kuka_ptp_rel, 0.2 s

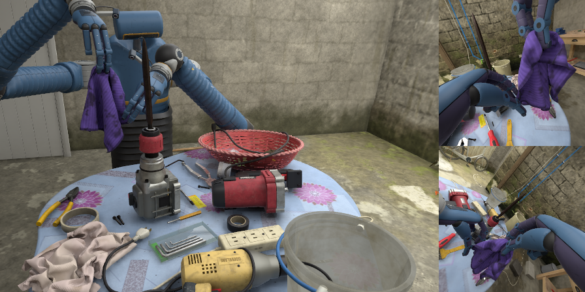R joints 113 34 -55 95 62 -90 38, 860 -131 1063, 20 6 -98, 95 25 21, 2, tips 14 34 144, 24 53 142, 5 49 142, -9 36 57. L joints 89 17 -42 100 42 -80 66, 871 -73 935, 17 -58 -80, -98 0 -21, 29, tips 15 -20 145, 23 -64 142, 6 -64 142, -9 -32 70. Torso joints 101. Camera 1753 -85 1203, -88 28 -38, 28 96 4

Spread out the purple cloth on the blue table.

R: GRIP(0.0)
L: GRIP(19.8)
L: SET_thumb({thumb_x 0.0, thumb_y -3.7, thumb_z 0.0})
L: SET_index({index_x 0.0, index_y 4.0, index_z 0.0})
L: SET_middle({middle_x 0.0, middle_y 3.5, middle_z 0.0})
